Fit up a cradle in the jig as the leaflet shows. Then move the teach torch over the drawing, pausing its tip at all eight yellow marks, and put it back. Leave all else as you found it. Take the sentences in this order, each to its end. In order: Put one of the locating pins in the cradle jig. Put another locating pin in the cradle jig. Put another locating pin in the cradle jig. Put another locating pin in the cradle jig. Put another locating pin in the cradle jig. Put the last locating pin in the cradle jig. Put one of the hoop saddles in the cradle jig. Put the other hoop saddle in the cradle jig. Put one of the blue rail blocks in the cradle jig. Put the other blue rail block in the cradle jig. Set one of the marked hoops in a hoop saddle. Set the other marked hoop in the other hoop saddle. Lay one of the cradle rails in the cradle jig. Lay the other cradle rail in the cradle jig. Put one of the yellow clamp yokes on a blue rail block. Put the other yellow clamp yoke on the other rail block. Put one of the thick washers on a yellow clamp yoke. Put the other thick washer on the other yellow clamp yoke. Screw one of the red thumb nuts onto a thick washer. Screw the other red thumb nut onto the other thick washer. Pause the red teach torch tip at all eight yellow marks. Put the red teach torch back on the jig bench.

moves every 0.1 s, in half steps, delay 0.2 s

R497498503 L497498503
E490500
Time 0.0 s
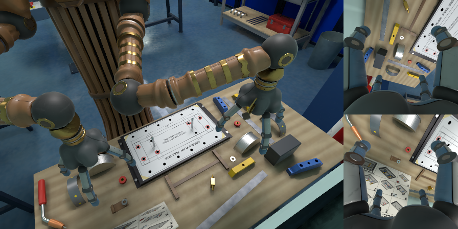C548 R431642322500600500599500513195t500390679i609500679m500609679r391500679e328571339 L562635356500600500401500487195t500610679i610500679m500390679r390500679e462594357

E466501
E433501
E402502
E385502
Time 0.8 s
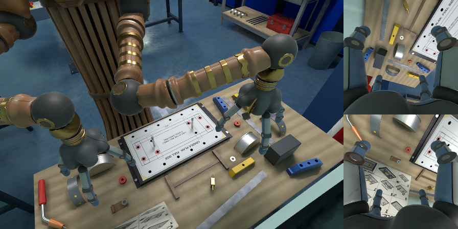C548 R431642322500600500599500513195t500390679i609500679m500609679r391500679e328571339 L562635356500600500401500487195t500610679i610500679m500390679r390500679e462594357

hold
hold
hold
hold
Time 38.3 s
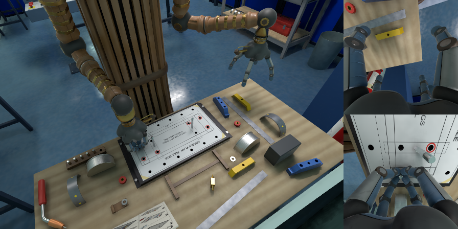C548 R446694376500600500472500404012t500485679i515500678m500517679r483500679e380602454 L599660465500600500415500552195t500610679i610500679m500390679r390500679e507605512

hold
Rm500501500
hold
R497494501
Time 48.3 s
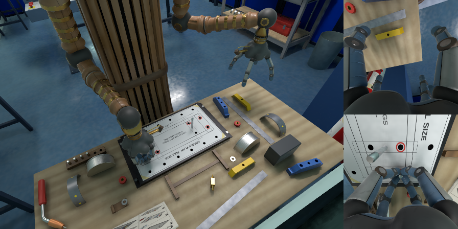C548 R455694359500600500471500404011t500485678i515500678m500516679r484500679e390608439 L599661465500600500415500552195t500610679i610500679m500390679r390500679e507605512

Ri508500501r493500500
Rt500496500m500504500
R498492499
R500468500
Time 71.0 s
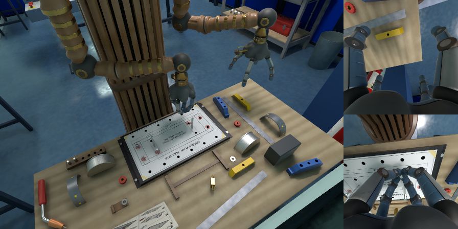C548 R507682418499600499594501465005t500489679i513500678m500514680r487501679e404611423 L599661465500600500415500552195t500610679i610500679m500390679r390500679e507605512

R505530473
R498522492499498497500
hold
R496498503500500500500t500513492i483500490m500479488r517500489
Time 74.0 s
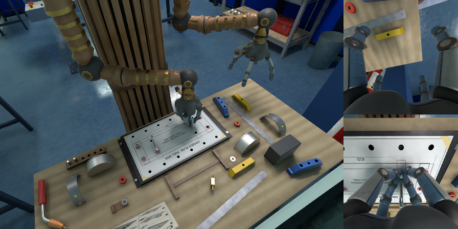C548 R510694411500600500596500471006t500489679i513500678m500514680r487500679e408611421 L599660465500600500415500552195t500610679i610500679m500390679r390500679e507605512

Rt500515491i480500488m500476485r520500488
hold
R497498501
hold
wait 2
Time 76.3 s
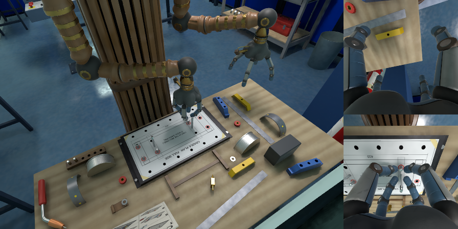C548 R508676415501600500595499470029t500476679i524500679m500524679r476500679e403611423 L599661465500600500415500552195t500610679i610500679m500390679r390500679e507605512

R396492523499528502500
R382498486500532500500
R381500463500534500500
R383502451501536503500
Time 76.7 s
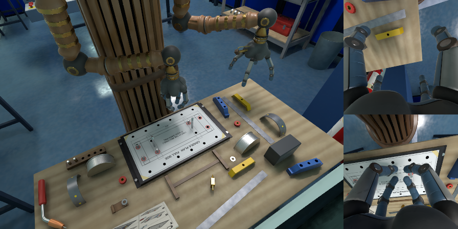C548 R490673421501600499589499454029t500476679i524500679m500524679r476500679e390609428 L599661465500600500415500552195t500610679i610500679m500390679r390500679e507605512

R386504445499538502500e414464545
R388504442499540502500e421460546
R387504439499540502500
R389504440499540502500
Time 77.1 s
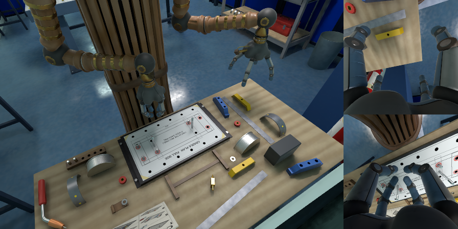C548 R462674408500600500569500428029t500476679i524500679m500524679r476500679e364600442 L599660465500600500415500552195t500610679i610500679m500390679r390500679e507605512

R391504441497542501500
R391504441497542501500
R392502444499542502500e476468548
R392500444499542502500e483472543
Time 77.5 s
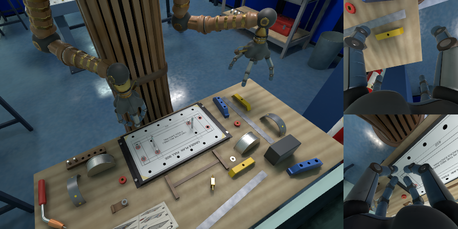C548 R441674396500600500547500411029t500476679i524500679m500524679r476500679e356593452 L599660465500600500415500552195t500610679i610500679m500390679r390500679e507605512

R387500444499540502500e492474544
R386502443499540502500e501482537
R388502442499538502500e507490529
R390502443497536501500e513498518
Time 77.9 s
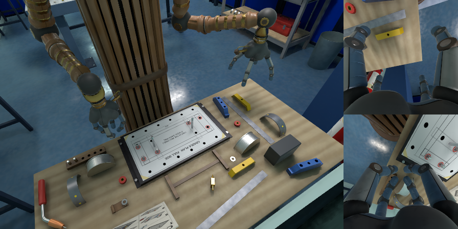C548 R413674382500600500512500401029t500476679i524500679m500524679r476500679e352585464 L599660465500600500415500552195t500610679i610500679m500390679r390500679e507605512

R390498443497534501500e513504509
R394496445499532502500e514510499
R399500447499528502500e516516488
R409504450499524502500e514518483
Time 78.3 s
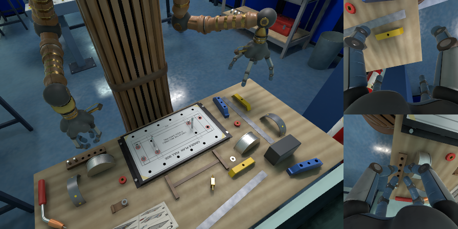C548 R389674369500600500486500401029t500476679i524500679m500524679r476500679e355586466 L599660465500600500415500552195t500610679i610500679m500390679r390500679e507605512

R426504460499518502500e510516481
R449502472499510502500e506510485
R475500487499504502500e502504492
hold
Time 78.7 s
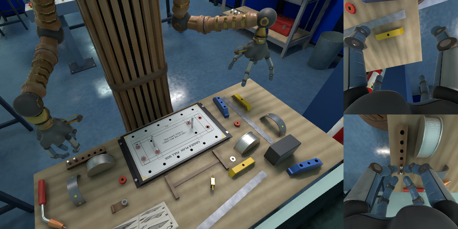C548 R372675361500600500472500404029t500476679i524500679m500524679r476500679e358590462 L599660465500600500415500552195t500610679i610500679m500390679r390500679e507605512

hold
hold
hold
hold
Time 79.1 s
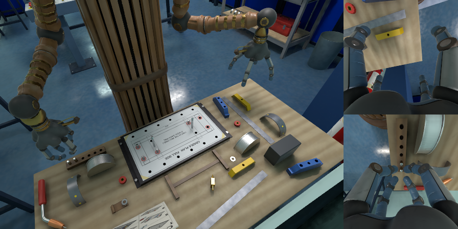C548 R371675360500600500471500404029t500476679i524500679m500524679r476500679e358590462 L599660465500600500415500552195t500610679i610500679m500390679r390500679e507605512

R503500499
hold
hold
hold
R502518501
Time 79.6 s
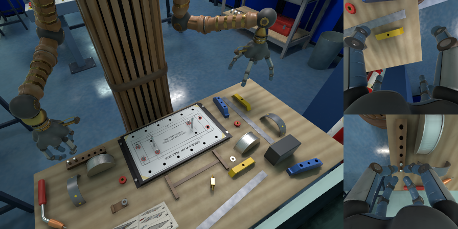C548 R372675360499600500471500404029t500476679i524500679m500524679r476500679e358590462 L599660465500600500415500552195t500610679i610500679m500390679r390500679e507605512

R503538499
R503548499
R503552499
R503550499
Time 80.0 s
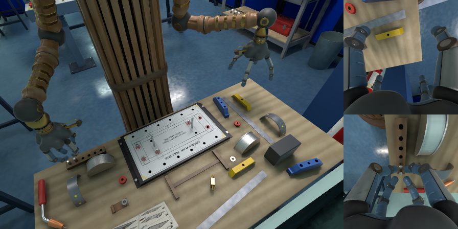C548 R372682360500600500471500404029t500476679i524500679m500524679r476500679e359591460 L599660465500600500415500552195t500610679i610500679m500390679r390500679e507605512

R502546501
R499538502
R499526502
R500514500
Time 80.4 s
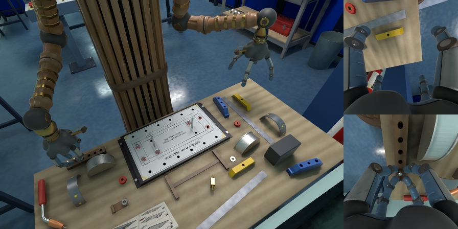C548 R373692360500600500471500404029t500476679i524500679m500524679r476500679e361593458 L599660465500600500415500552195t500610679i610500679m500390679r390500679e507605512

hold
hold
hold
Rt500505500i495500500m500494500r506500500
hold
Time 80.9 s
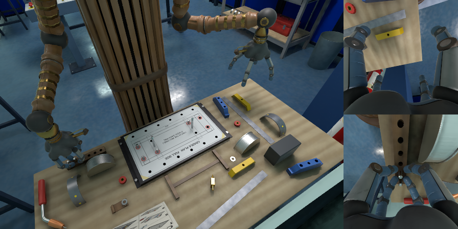C548 R373694360500600500471500404029t500476679i524500679m500524679r476500679e361593458 L599660465500600500415500552195t500610679i610500679m500390679r390500679e507605512

Rt500505500i495500500m500494499r506500499
Rt500505500i494500500m500493499r506500499
Rt500505500i494500500r506500500
Rt500505500i494500500m500495500
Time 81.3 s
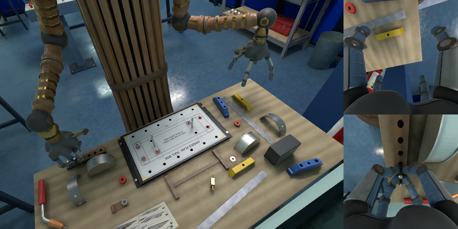C548 R373694360500600500471500404015t500482679i518500679m500517679r483500679e361593458 L599660465500600500415500552195t500610679i610500679m500390679r390500679e507605512

Rt500505500i494500499m500495500r506500500
Rt500501500i494500499m500500499r501500499
R499488502t500505497i492500495m500492495r509500495e492496502
R500470500t500510493i484500490m500484490r517500489e488492505
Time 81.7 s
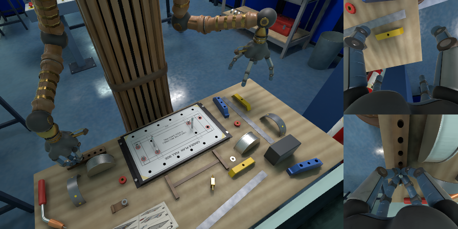C548 R373694360499600500471500404009t500486680i514500680m500514680r486500680e361593458 L599660465500600500415500552195t500610679i610500679m500390679r390500679e507605512

R511456508500498500500
R532450520500492500500r516500491
R559458534500486500500i485500491r516500491
R584478546500480500500t500511494i483500489m500483490r518500489
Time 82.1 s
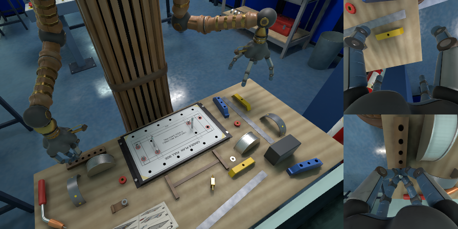C548 R374687361499600500473499404006t500487678i513500679m500513678r487500679e360591460 L599660465500600500415500552195t500610679i610500679m500390679r390500679e507605512

R598492553500478500500t500512493i481500488m500481489r521500488e487486516
R600498554501476498500t500511494i483500490m500483490r519500489e485488508
R597498552501474498500t500512493i481500488m500482489r520500487e488492501
R593500550501474498500t500513492i480500487m500481488r521500486e491496495
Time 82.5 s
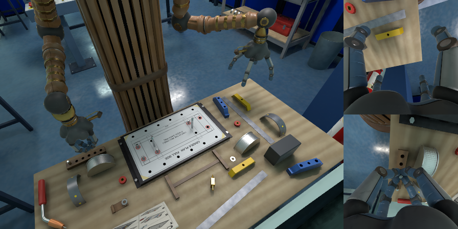C548 R394682371499600499488499401006t500487678i512500679m500513678r487500679e357588465 L599660465500600500415500552195t500610679i610500679m500390679r390500679e507605512

R593500550501472498500t500509495i486500492m500487493r515500491
R593500550501470498500
R597498552501470498500i485500491m500486492r516500491
R598500553503470499500i486500491r515500491e505518469
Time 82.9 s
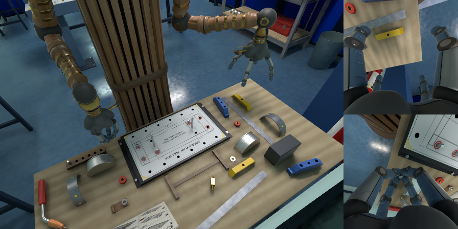C548 R417682384499600499512499401006t500487678i513500679m500513678r487500679e355587464 L599660465500600500415500552195t500610679i610500679m500390679r390500679e507605512

R598502553503468499500e509522462
R598502551501468498500t500510494i484500490m500484491r517500490e516526458
R596500550500468500500t500509495i486500492m499486492r515500491
R594500549501468498500i485500491r516500490
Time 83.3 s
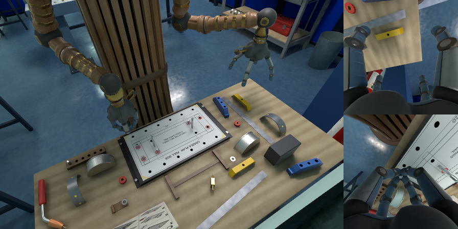C548 R440682396500600499536499407006t500487678i513500679m500513678r487500679e357592456 L599660465500600500415500552195t500610679i610500679m500390679r390500679e507605512

R594500549501468498500i486500492r515500491
R596500550503468499500t500510494i484500491m500485491r517501490
R597500552503468499500i485500491
R595498551501468498500t500511494i483500490m499484490r518501489
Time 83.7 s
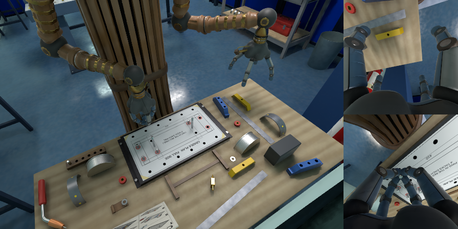C548 R458683406500600499555499417006t500487678i513500679m500513678r487500679e363597449 L599660465500600500415500552195t500610679i610500679m500390679r390500679e507605512

R593496550501468498500t500512493i481500488m499481489r520500488
R593496550501468498500t500513492i480500487m499481488r521500487
R594498549503470499500
R596496550503472499500
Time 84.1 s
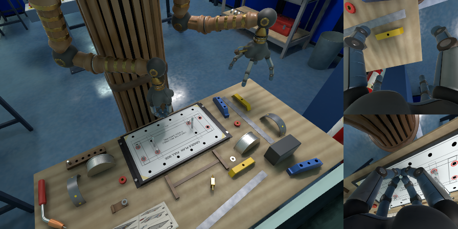C548 R483682419500600499576499436006t500487678i512500678m500513678r487500679e380606437 L599660465500600500415500552195t500610679i610500679m500390679r390500679e507605512

R597496548501472498500
R599498544501474498500
R601500527503476499500
R601500502503478499500
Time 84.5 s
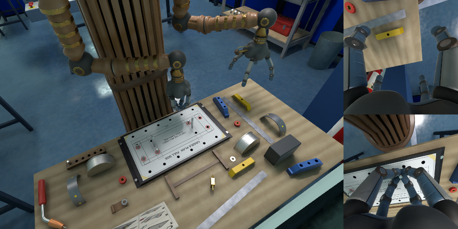C548 R505682430500600498588500453006t500487678i512500678m500513678r487500679e401611426 L599661465500600500415500552195t500610679i610500679m500390679r390500679e507605512

R586502471504480497500
R561502442504482497500
R536510442502488496500
R516524466501494498500
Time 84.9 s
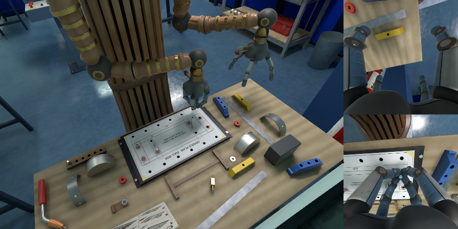C548 R524683425499600499595500468006t500487678i512500678m500513678r487500679e420610418 L599661465500600500415500552195t500610679i610500679m500390679r390500679e507605512

R503526486
R500512496
Rt500511494i484501490m500484490r518501489
Rt500509495i487501492m500487492r515501491
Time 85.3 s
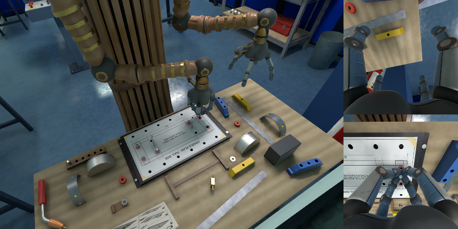C548 R527687420500600500596500471006t500487678i512500678m500513678r487500679e423610416 L599660465500600500415500552195t500610679i610500679m500390679r390500679e507605512

hold
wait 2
R496498500
hold
R496498500
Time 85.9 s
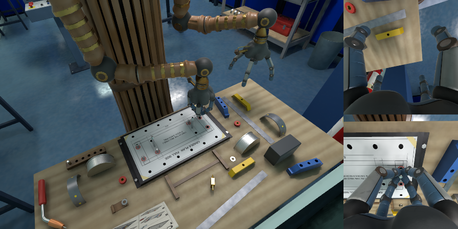C548 R527687420500600500596500471006t500487678i513500678m500513678r487500679e423610416 L599661465500600500415500552195t500610679i610500679m500390679r390500679e507605512

hold
R497498501
hold
R500500500
R502502496
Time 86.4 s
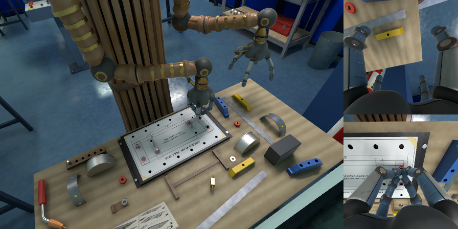C548 R526687420500600500596500471006t500487678i513500678m500513678r487500679e422610416 L599661465500600500415500552195t500610679i610500679m500390679r390500679e507605512

R499504497
R498506499
R497508501
R497506501
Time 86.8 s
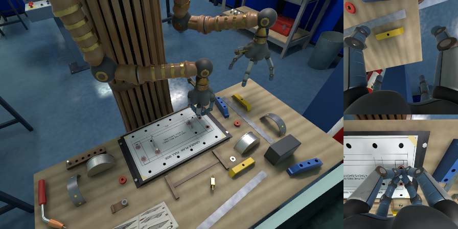C548 R527689419500600500596500471006t500487678i513500678m500513678r487500679e423610416 L599661465500600500415500552195t500610679i610500679m500390679r390500679e507605512

R499508502
R499510502
R497510501
R496508500
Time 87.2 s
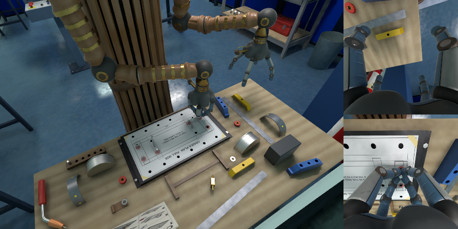C548 R527691419500600499596500471006t500487678i513500678m500513678r487500679e424610416 L599661465500600500415500552195t500610679i610500679m500390679r390500679e507605512

R496508500
R496510500
R497510501
R497510501i486500492m499485491r517501490
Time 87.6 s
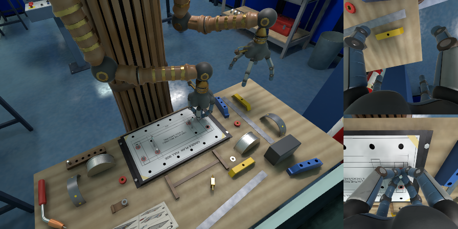C548 R527693419500600500596500471006t500487678i513500678m500513678r487500679e424610416 L599661465500600500415500552195t500610679i610500679m500390679r390500679e507605512

Rt500511494i483500491m499483490r519501489
Rt500509495i487500493m499486492r516501491
Rt500510494i484501491m499484491r517501489
Rt500511494i482501490m499482490r520501488
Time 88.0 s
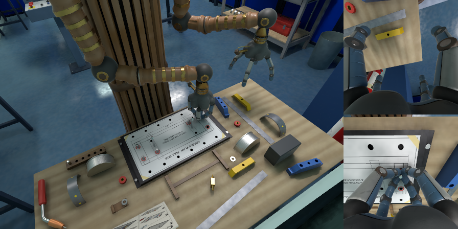C548 R527694419500600500596500471006t500487678i513500679m500513678r487501679e424610415 L599661465500600500415500552195t500610679i610500679m500390679r390500679e507605512

Rt500509495i486500492m499485492r516501491
Rt500503498i495500497m500495497r505500497
Rt500499500i501500500m500501500r499500500
Rt500499500i501500500m500501500r499500500
Rt500498500i502500500m500502500r498500500
Rt500497500i502500500r498500500
Rt500494500i506500500m500505500r493500500
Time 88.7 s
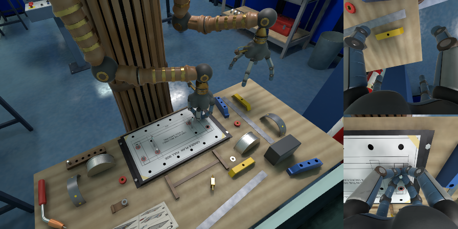C548 R527694419500600500596500471010t500486678i515500679m500516679r485501679e424610415 L599661465500600500415500552195t500610679i610500679m500390679r390500679e507605512

Rt500492501i509500500m500509500r491500500
Rm500507500
Rt500496500
hold
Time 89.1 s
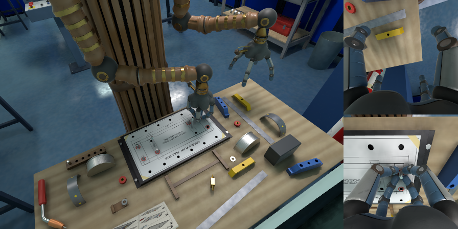C548 R527694419500600500596500471023t500478679i521500679m500521679r478501679e424610415 L599661465500600500415500552195t500610679i610500679m500390679r390500679e507605512

hold
R498494499r500499500
R498468499
R495440497
R481416494500508500500
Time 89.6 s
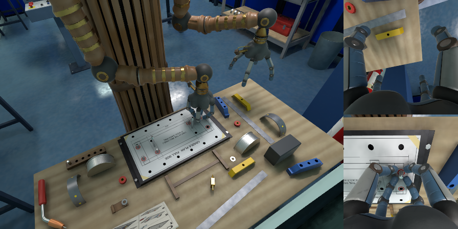C548 R527694419500600500596500471028t500476679i524500679m500524679r476500679e424610415 L599661465500600500415500552195t500610679i610500679m500390679r390500679e507605512

R462406491500516500500
R432422479500520500500
R403448468499524502500
R388474462499528502500
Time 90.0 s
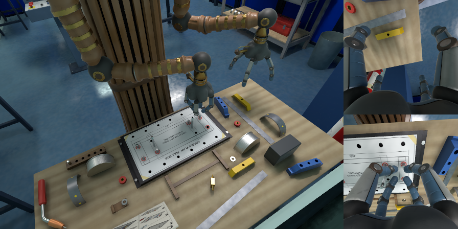C548 R521675417501600500593499463028t500476679i525500679m500524679r476500679e414611420 L599661465500600500415500552195t500610679i610500679m500390679r390500679e507605512

R383490459499528502500
R381500456499530502500e406488547
R382502457499532502500
R383504455498534504500
